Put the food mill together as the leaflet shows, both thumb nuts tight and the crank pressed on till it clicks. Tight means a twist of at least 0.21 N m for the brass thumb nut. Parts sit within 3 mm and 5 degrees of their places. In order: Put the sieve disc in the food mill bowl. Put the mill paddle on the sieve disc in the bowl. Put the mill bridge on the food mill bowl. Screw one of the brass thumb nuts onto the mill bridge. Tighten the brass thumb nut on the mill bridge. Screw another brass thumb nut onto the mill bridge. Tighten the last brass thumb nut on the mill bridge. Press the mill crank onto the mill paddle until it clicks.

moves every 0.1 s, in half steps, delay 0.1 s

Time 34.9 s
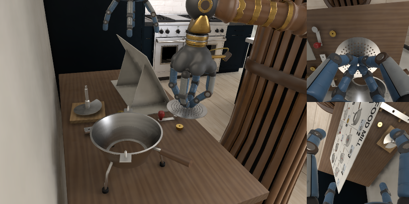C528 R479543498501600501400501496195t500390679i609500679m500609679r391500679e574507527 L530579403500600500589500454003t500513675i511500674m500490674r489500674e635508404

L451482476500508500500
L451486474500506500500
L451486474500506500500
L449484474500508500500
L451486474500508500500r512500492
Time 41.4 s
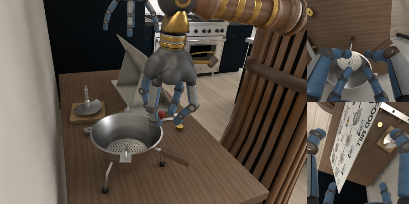C528 R479543498501600501400501496195t500390679i609500679m500609679r391500679e574507527 L518576375499600500586501450049t500535679i534500679m500466679r466500679e621507399

L581496483501486498500
L581496483501488498500
L579496482500488500500
L573496485498488499500
L568496485499488498500
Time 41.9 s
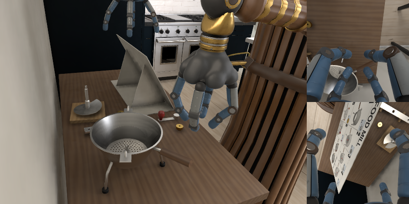C528 R479543498501600501400501496195t500390679i609500679m500609679r391500679e574507527 L539574371499600500592501461049t500535679i534500679m500466679r466500679e639508404

L562496484501490498500
L558496485500492500500
L551496487500492500500
L546496490501492498500
L535498493501494498500
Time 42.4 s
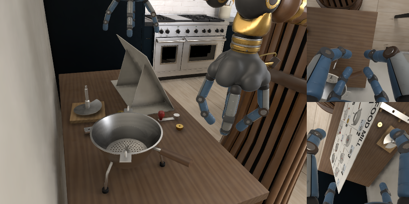C528 R479543498501600501400501496195t500390679i609500679m500609679r391500679e574507526 L554573368500600500595500469049t500535679i534500679m500466679r466500679e650507408

L518498496
hold
hold
hold
hold
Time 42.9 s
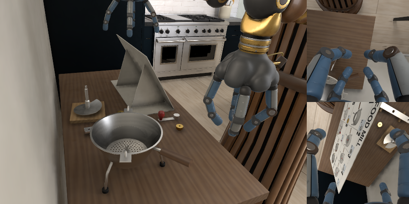C528 R479543498501600501400501496195t500390679i609500679m500609679r391500679e574507526 L555573367500600500595500470049t500535679i534500679m500466679r466500679e652507408

hold
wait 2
R498500493499496502500t500505500i495500500m500495500r505500500e494500492
R489500487499494502500t500511500i489500500m500489500r511500500e490502475
R484500483500492500500t500511500i489500500m500489500r511500500e484504458 L502498501
R484500481500492500500t500509500i489500500m500489500r511500500e484504458
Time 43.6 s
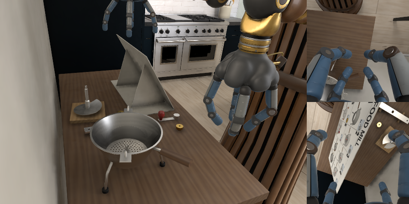C528 R477543497500600500400500493182t500399679i601500679m500601679r399500679e572507522 L556573367500600500595500470049t500535679i534500679m500466679r466500679e652507408

R488500482500492500500t500506500i489500500m500489500r511500500e485500477
R490502485502492501500t500505500i489500500m500489500r511500500e484498504
R489502489501492502500t500506500i489500500m500489500r511500500e478494527
R485502486499492502500t500507500i489500500m500489500r511500500
R482502483499490502500t500508500i489500500m500489500r511500500
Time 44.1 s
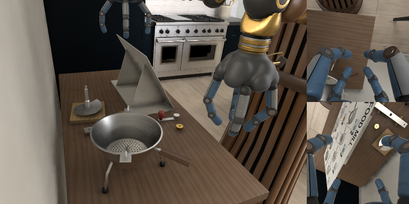C528 R473544492501600501401501485155t500410679i584500679m500584679r416500679e566506524 L556573367500600500595500470049t500535679i534500679m500466679r466500679e652507408

R478502475498488501500t500508500i489500500m500489500r511500500 L502500501
R476504473498486499500t500509500i489500500m500489500r511500500e448484546
R475504470500486500500t500509500i489500500m500489500r511500500e442478553
R474504472499486502500t500509500i488500500m500488500r512500500e440474552
R474502472498486501500t500509500i488500500m500488500r512500500e439470548
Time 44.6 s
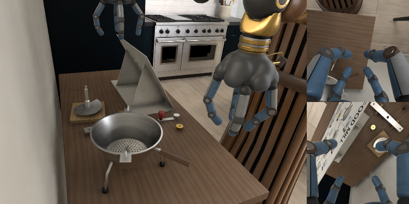C528 R466545485501600502404501473124t500424679i567500679m500567679r433500679e552501536 L555573367500600500595500470049t500535679i534500679m500466679r466500679e652507408

R474504472498484501500t500510500i488500500m500488500r512500500e439468541
R474504472498484501500t500511500i487500500m500487500r513500500e436464536
R473504470498486501500t500512500i487500500m500487500r513500500e432460537
R479502478498488501500t500512500i494500500m500494500r506500500e426446552
R492502490t500513500i494500500m500494500r506500500e441446556
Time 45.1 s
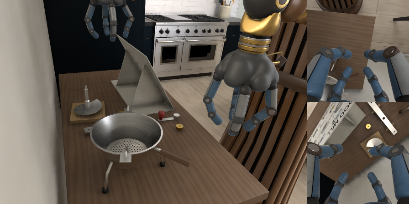C528 R458547476500600502408501460088t500441679i549500679m500549679r451500679e533490547 L556573368500600500595500470049t500535679i534500679m500466679r466500679e652507408

Ri498500499m500498499r502500499e472470534
R505500504496500499500t500505498i489500497m500489497r511500497
Rt500503500i499500500m500499500r501500500
Rt500504499i497500499m500497499r503500499
Rt500509498i492500497m500492497r508500497
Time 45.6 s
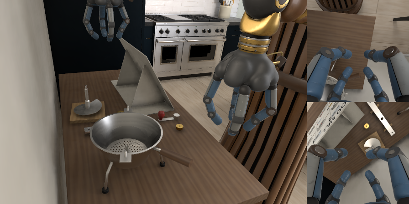C528 R457547476500600500409500459069t500453679i542500678m500542678r458500678e530486551 L556573368500600500595500470049t500535679i534500679m500466679r466500679e652507408

Rt500499500i502500500m500502500r498500500
Rt500499501i505500502m500505502r495500502
hold
R504498501
hold
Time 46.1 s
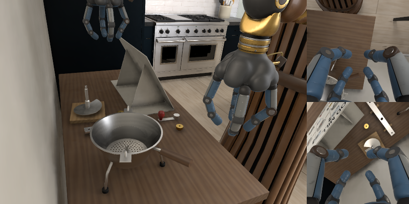C528 R457547476500600500409500459069t500455679i544500679m500544679r456500679e530486552 L555573368500600500595500470049t500535679i534500679m500466679r466500679e652507408

hold
hold
R514498502500498500500
R526496503500496500500
R535496508500496500500
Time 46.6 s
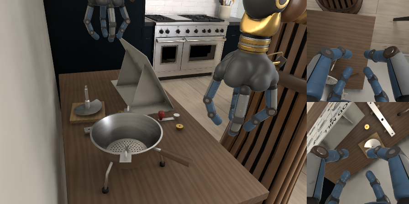C528 R460547477500600500410500457069t500455679i544500679m500544679r456500679e532487553 L555573368500600500595500470049t500535679i534500679m500466679r466500679e652507408

R539498509502496501500
R543498510500494500500
R544498512500494500500
R548498513501494498500
R551498512501494498500
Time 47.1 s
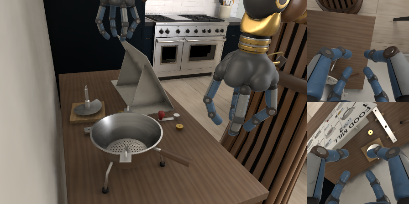C528 R471547480500600500412500453069t500455679i544500679m500544679r456500679e541489558 L556573368500600500595500470049t500535679i534500679m500466679r466500679e652507408

R548498513501494498500
R546500513501494498500
R544500512501494498500
R540500513500494500500
R532498511
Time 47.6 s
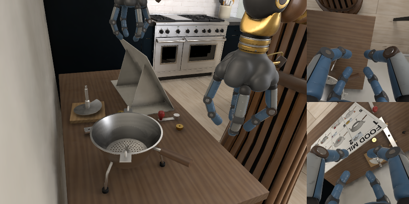C528 R482547484499600500415499448069t500455679i544500679m500544679r456500679e550489564 L556573368500600500595500470049t500535679i534500679m500466679r466500679e652507408

R525498507501496498500
R516498502
hold
hold
hold
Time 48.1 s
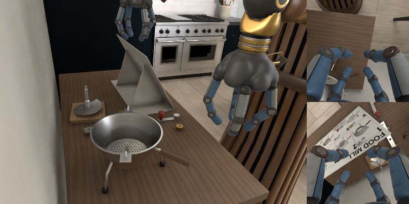C528 R485547485500600500416500446069t500455679i544500679m500544679r456500679e551489566 L555573368500600500595500470049t500535679i534500679m500466679r466500679e652507408

hold
R504498501e514514481
Re531530463
Re535534454
Re534532451
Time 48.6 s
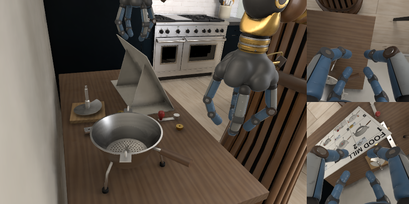C528 R485547485500600500416500446069t500455679i544500679m500544679r456500679e557493560 L556573368500600500595500470049t500535679i534500679m500466679r466500679e652507408

Re532530451
Re530528450
Re529526448
Re529524448
Re526522449
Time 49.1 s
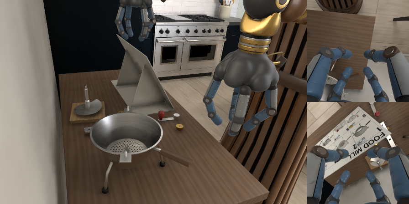C528 R485547485501600500416500446069t500455679i545500679m500544679r456500679e567501547 L555573368500600500595500470049t500535679i534500679m500466679r466500679e652507408

Re524520449
Re522516448
Re519514451
Re517512453
R502498501502500501500e516512455
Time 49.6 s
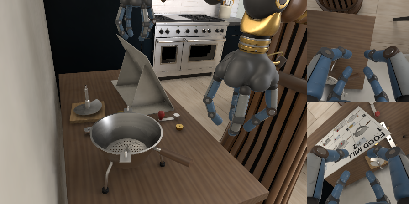C528 R485547485500600500416500446069t500455679i545500679m500544679r456500679e573505535 L556573367500600500595500470049t500535679i534500679m500466679r466500679e652507408

R502498501e514510458
Re512508462
Re512506464
Re509506467
Re508504471
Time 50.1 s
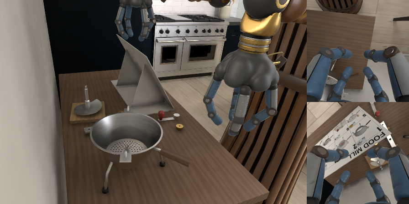C528 R485547485500600500416500446069t500455679i545500679m500544679r456500679e577507526 L556573367500600500595500470049t500535679i534500679m500466679r466500679e652507408

Re505504472
hold
hold
hold
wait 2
R502500499
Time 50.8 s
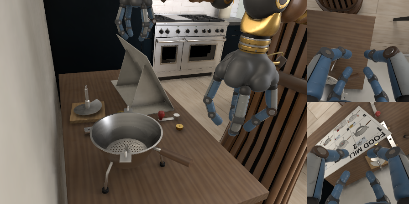C528 R485547485500600500416500446069t500455679i545500679m500544679r456500679e578507523 L556573367500600500595500470049t500535679i534500679m500466679r466500679e652507408

R504502495
R504502493500498500500e500502485
R503504490499498498500e499502479
R502506486499498498500e498502479
R502506484499496498500e498502479
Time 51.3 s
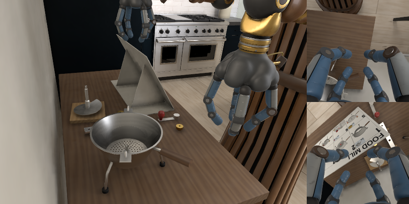C528 R486549483501600500416501445069t500455679i545500679m500544679r456500679e578508520 L556573367500600500595500470049t500535679i534500679m500466679r466500679e652507408

R500506484499496498500e496502476
R499506479497496497500e495500474
R496506476496494499500e493500473
R494506478498494499500e491500473
R492504475498494499500e486500469
